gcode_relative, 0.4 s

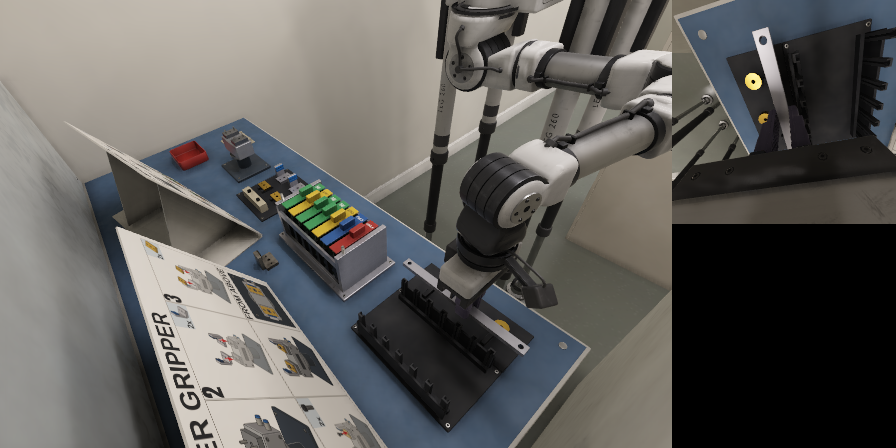R 645 297 73, 0 0 -100, 100 -2 0, 15. Base. Camera 940 423 535, -39 -62 -68, -77 62 -12

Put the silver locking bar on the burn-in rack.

G91 G1 X2.7 Y-12.3 Z62.4 A0.0 B0.0 C0.0 S0.0
